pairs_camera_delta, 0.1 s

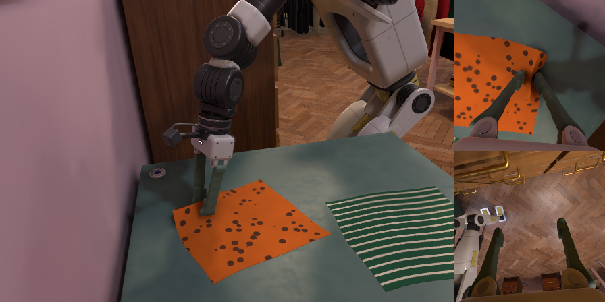R 243 -454 1856, 10 89 45, -13 -43 89, 124. L -48 111 767, -13 94 33, -47 -35 81, 23. Camera 1337, -8 -89 -45

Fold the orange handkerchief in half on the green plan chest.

R: position x=-1 y=+0 z=-1 rotation rx=+0.1 ry=+0.0 rz=-0.1 | L: position x=+2 y=+7 z=+5 rotation rx=+1.2 ry=-0.2 rz=+0.0 grip=-10
